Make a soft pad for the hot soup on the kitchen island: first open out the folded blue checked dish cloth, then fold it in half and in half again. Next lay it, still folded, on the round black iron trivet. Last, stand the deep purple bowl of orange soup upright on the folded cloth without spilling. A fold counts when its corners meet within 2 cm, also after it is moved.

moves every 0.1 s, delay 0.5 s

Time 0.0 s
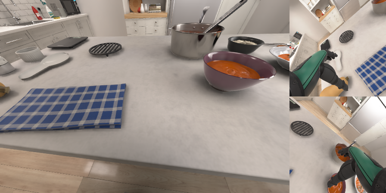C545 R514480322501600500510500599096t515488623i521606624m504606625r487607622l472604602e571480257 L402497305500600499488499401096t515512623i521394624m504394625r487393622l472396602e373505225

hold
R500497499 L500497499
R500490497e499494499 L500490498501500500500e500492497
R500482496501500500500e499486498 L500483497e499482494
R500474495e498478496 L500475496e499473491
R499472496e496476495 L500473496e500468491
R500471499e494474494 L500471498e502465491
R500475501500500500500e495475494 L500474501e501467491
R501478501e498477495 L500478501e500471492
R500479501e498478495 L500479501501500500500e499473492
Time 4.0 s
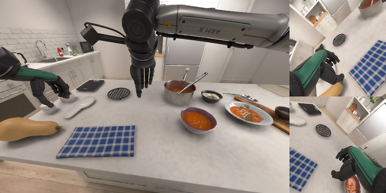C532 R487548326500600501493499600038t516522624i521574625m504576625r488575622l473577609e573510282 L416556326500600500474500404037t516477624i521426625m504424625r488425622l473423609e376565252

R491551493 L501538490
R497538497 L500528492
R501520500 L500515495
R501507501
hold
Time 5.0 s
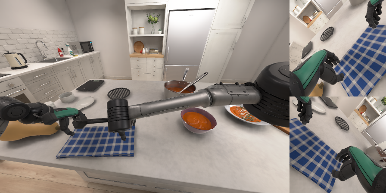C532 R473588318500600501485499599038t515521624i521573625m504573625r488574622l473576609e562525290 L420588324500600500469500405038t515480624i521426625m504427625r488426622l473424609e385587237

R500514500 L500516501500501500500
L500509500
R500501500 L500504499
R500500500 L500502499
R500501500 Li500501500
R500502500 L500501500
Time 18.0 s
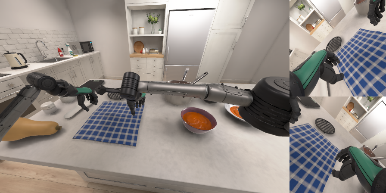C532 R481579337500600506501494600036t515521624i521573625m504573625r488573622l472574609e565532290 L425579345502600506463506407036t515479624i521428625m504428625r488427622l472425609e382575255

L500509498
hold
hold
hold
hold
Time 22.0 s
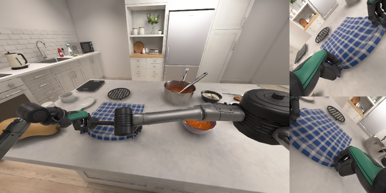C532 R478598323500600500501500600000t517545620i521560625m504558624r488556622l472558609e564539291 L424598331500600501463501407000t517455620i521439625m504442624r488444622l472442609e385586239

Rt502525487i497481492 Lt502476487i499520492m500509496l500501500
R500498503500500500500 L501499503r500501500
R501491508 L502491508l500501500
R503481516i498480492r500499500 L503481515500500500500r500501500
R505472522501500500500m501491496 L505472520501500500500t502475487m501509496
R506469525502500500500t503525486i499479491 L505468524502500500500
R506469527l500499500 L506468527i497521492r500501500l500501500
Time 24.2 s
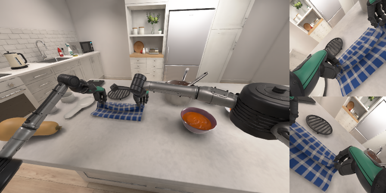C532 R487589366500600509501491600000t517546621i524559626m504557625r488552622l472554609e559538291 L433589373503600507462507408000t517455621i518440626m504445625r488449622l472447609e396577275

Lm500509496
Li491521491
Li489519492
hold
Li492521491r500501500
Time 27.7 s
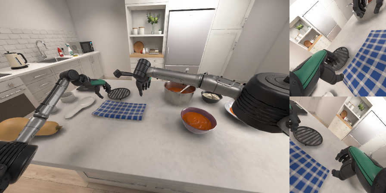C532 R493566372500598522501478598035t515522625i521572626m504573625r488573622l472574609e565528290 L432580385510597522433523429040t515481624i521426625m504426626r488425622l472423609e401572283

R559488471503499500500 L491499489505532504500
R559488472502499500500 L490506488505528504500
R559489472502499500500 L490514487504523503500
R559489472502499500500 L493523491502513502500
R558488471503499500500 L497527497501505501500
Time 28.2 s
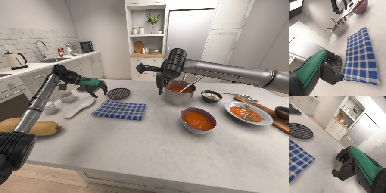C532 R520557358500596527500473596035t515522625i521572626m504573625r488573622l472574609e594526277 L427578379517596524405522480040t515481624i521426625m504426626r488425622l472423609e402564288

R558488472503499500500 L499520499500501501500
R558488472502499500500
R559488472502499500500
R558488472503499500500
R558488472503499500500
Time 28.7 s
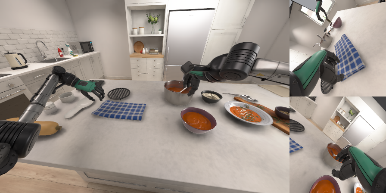C532 R550551344499594533498467594035t515522625i521572626m504573625r488573622l472574609e617530251 L423586375521595524403518513040t515481624i521426625m504426626r488425622l472423609e404561291

R557488473503499500500
R557487473503499500500
R556488474502499500500e496513458
R547490478502499500500e496513469
R534493484
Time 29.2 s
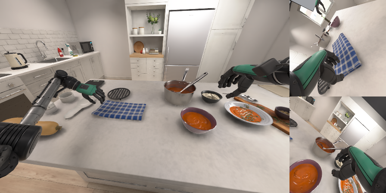C532 R579545330498592538497462592035t515522625i521572626m504573625r488573622l472574609e625536220 L423588374521595524402518513040t515481624i521426625m504426626r488425622l472423609e404562291

R518496492501500500500
R506499497
hold
hold
L500501500
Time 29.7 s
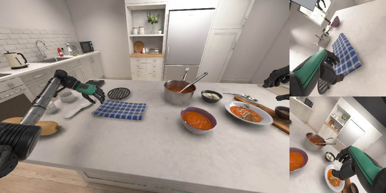C532 R604539319497591542495458590035t515522625i521572626m504573625r488573622l472574609e623542201 L423587374520595524402518513040t515481624i521426625m504426626r488425622l472423609e404562291

L501511499
L501521499501501500500
L501522499501502500500
L500517500
L500510500
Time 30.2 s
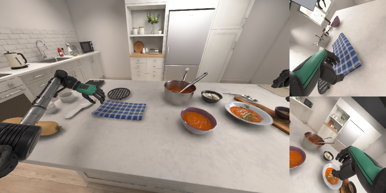C532 R606539318497590543495457590035t515522625i521572626m504573625r488573622l472574609e622542200 L423588374520595524402518513040t515481624i521426625m504426626r488425622l472423609e404562291

L501506500
L501503500
hold
hold
hold
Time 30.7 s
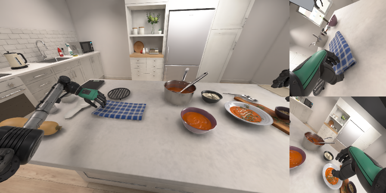C532 R606539318497590542495457590035t515522625i521572626m504573625r488573622l472574609e623542200 L424597374521595524403518515040t515481624i521426625m504426626r488425622l472423609e405565290

hold
L501503500500501499500t500498500m500501500r500504500l500504500
L502503500t501492499i500503500m500502499r500506500l500506500
L504503500t502483497i500507499m500505499
L504502500499501498500t503472492i499513497m500508498
L503501500t503475492i499514497m500508498r500502500l500502500
L503500500499500497500i500511498m500507499r500504500l500504500
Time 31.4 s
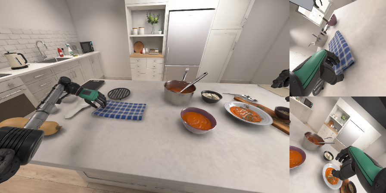C532 R606539318497590543495457590035t515522625i521572626m504573625r488573622l472574609e622542200 L424597375521595525403517515040t515481624i521426625m504426626r488426622l472424609e405565290

L503501499500500496500t500500501i500504500r500505500l500505500
L503501499500500496500t500502502r500505500l500505500
L502502500499500496500t500500501i500505499m500502500r500504500l500504500
L503502500499500495500t500498500m500502500r500503500l500503500
R500500500 L503502500499500495500t500495499i500505499m500503500r500502500l500502500
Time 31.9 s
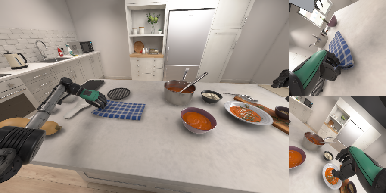C532 R606539318497590542495457590035t515522625i521572626m504573625r488573622l472574609e622542200 L425598374523594524403520516004t517455618i521437623m504436623r488433622l472431609e406565290

L503503500499500496500t501492497i500507498m501504499r500502500l500502500
L503502500499500497500t501488495i500510497m501505499r500502500
L503502500t501485493i499512496m500505498l500502500
L503502500t502482492i499514496m500506498r500501500
Lt502479489i499516494m500507497r500501500
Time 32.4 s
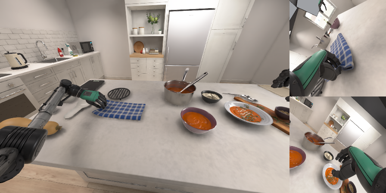C532 R606539318497590543495457590035t515522625i521572626m504573625r488573622l472574609e622542200 L427598374531592523405528516003t516457620i521438624m504439624r488439622l472437609e407565291

L501502500t503478489i500517494m500508498r500502500l501502500
L500502500500500500500m500508497
L501503500t503478488i499518493r500502500
Lt502477488i498519493m501508497r500502500l500502500
hold
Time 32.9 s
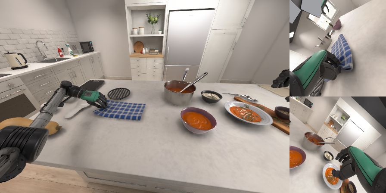C532 R606539318497590543495457590035t515522625i521572626m504573625r488573622l472574609e622542200 L428598374534592522406531516000t517455620i521439625m504441624r488442622l472440609e407565291

hold
Li500520493m501509497r500501500l500501500
Lt503477487
Lt503476487i499521492r500501500l500501500
Lm500509496r500501500l500501500
Lr500501500
L500502501t503475487
L502493500i501521492m501509496r500501500
L505484499
L506479499t503478488i500520492l500501500
L507479498t500485493i498516495m501506498r500501500
L505486499t499492497i498512497m501503499
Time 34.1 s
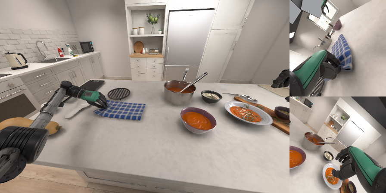C532 R606539318497590543495457590035t515522625i521572626m504573625r488573622l472574609e622542200 L428598374534591522406531516000t516455621i519438625m503443625r488446622l472444609e407566291

hold
Li499513496m500504498r500501500l500501500
Lt500490496
hold
hold
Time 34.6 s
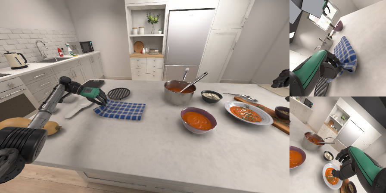C532 R606539318497590543495457590035t515522625i521572626m504573625r488573622l472574609e622542200 L431590373534592522406531516000t517455622i521438626m504445625r488447622l472445609e407566291

hold
L500499500e494496498
Le490493497
hold
Le495496497
L499500500
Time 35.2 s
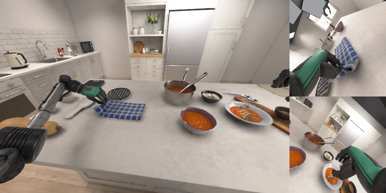C532 R606539318497590543495457590035t515522625i521572626m504573625r488573622l472574609e622542200 L431590373534592522406531516000t517456622i521439626m503445625r488448622l472446609e407565291

hold
hold
hold
L507495498
L516489497500500501500
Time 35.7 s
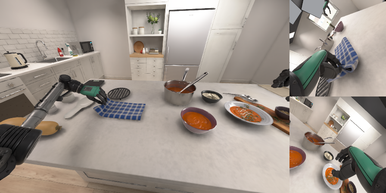C532 R606539318497590543495457590035t515522625i521572626m504573625r488573622l472574609e622542200 L431589373534592522406531516000t517456622i521439626m503445625r488448622l472446609e403563290

L524482496500500503500
L530478495500500504500
L534477494500500503500
L535479494500500503500
L536481494499500503500
L537485494499500503500
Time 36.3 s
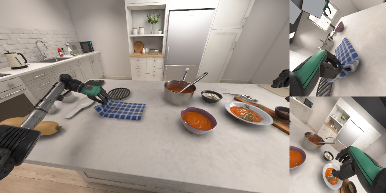C532 R606539318497590542495457590035t515522625i521572626m504573625r488573622l472574609e623542200 L435587373533592522406530516000t517456622i521439626m503445625r488448622l472446609e403564289

L539492493500500503500e507501504
L540499493500500503500e508503503
L539507494500500503500i500512496e510505503
L538513494500500503500
L536519494500500503500
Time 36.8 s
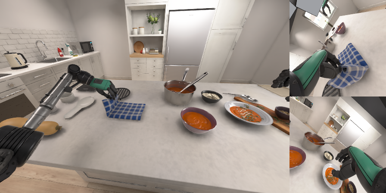C532 R606539318497590542495457590035t515522625i521572626m504573625r488573622l472574609e623542200 L452576370527594521404524515000t517456622i521439626m503445625r488448622l472446609e406565291

L533522494499500503500
L527522496
L520520496500500502500
L514515497
L510511498
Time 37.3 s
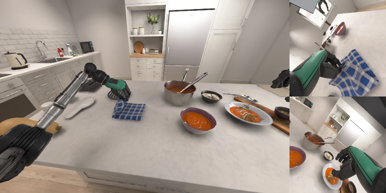C532 R606539318497590543495457590035t515522625i521572626m504573625r488573622l472574609e622542200 L472579366521595521403518515000t517456622i522439626m503445625r488448622l472446609e411568292

L506506499
hold
hold
hold
L506502498
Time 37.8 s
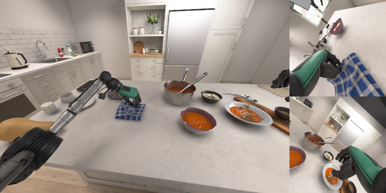C532 R606539318497590542495457590035t515522625i521572626m504573625r488573622l472574609e622542200 L483589364517596521402514515000t517457622i522440626m503445625r488448622l472446609e415572292

L511505496i499511496m501503499
L511503496t499496498i499507497m501499499r499496500l500496501
L505499498t498509501i499498499m500491501r499489500l499489501
L503496499t498518502i500492500m500487501r500484500l500486500
L504496499500501499500t498519502i500491500m500488501r501490500l501492499
L507496499499501497500t499512501r500492500l501493499
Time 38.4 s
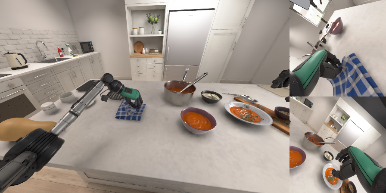C532 R606539318497590543495457590035t515522625i521572626m504573625r488573622l472574609e623542200 L486591364518596521402515515000t517457622i522440626m504445625r488448622l472446609e416573292

L509497499499501496500t500504500i500498500m500498500r500496500l500495500
L510498498500501496500
L511497498500501496500
L512495498500501496500
L512491498499501496500
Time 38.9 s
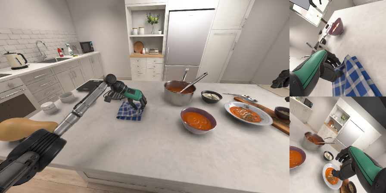C532 R606539318497590543495457590035t515522625i521572626m504573625r488573622l472574609e623542200 L489590363519596520402515516028t515474624i521432626m504432626r488433622l473433609e417573292

L508482499
L502474501500498499500t500502500i500497500m500497500r500497500l500497500
L495475504498489500500t500508500i500492500m500492500r500492500l500492500
L490483506495479501500
L488490507493471501500
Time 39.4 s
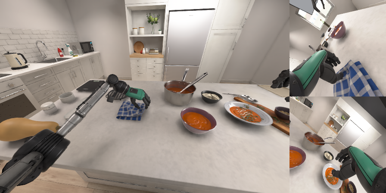C532 R606539318497590543495457590035t515522625i521572626m504573625r488573622l472574609e623542200 L494588362526595519404522517030t515476624i521431626m504431626r488430622l472429609e420574293

L488494507493468501500
L488496507493467501500e484498495
L487496508492466501500
L486497509492466501500
L486497510493467502500
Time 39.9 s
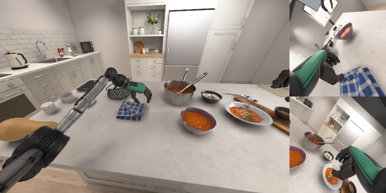C532 R606539318497590543495457590035t515522625i521572626m504573625r488573622l472574609e622542200 L493578363523596519403523498045t515483624i521423626m504423626r487423622l472421610e417572293

L486497510493467502500
L487497509492466501500
L488498508492466501500
L488499508492467502500
L488503508493469502500
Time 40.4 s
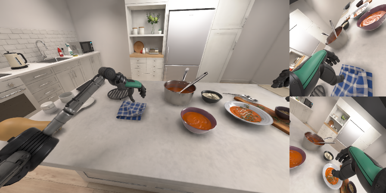C532 R606539318497590543495457590035t515522625i521572626m504573625r488573622l472574609e622542200 L486576367510598515421517441046t515484624i521423626m504423626r487422622l472421609e411570291

L488510508494474501500
L491520506497484501500
L495526503
L498520500
L499507500500500500500
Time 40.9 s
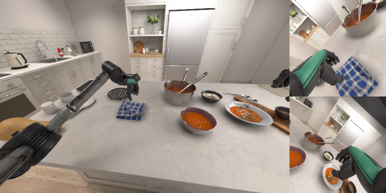C532 R606539318497590543495457590035t515522625i521572626m504573625r488573622l472574609e622542200 L479576372501600504467504406046t515484624i521423626m504423626r487422622l472421609e416567295

hold
hold
hold
hold
L502500499501507500500t500495500i500506500m500506500r500505500l500504500
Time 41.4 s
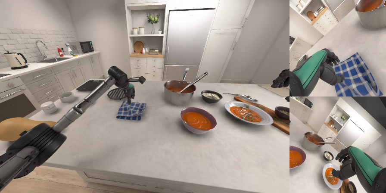C532 R606539318497590542495457590035t515522625i521572626m504573625r488573622l472574609e623542200 L476585374500600500486500401046t515484624i521423626m504423626r487422622l472421609e417570294

L504500499502515500500
L506500499503524499500t500495500i500505500r500505500l500504500
L508500499503531499500r500503500l500503500
L508500498504534499500t501489498i500506499m500503499
L508500499504535499500t500499500i500501500m500501500
